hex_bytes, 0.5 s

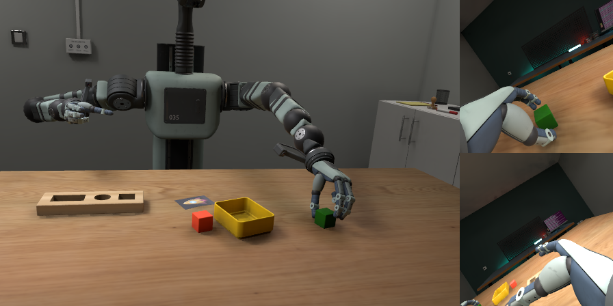R -328 175 972, 90 1 -43, -43 -14 -89, 81, tips 13 -11 103, 20 89 104, 5 89 105, -9 34 56. L 213 307 723, -15 85 -50, -54 36 76, 49, tips 13 -8 105, 20 -70 106, 5 -70 105, -9 -34 56. Camera 332, 1 26 97, 100 -6 0

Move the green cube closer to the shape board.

80080080080080080000080080080080080080080080080080080080080281C83C7F28127F49BC8067797FA80088780080188B7F5800800800
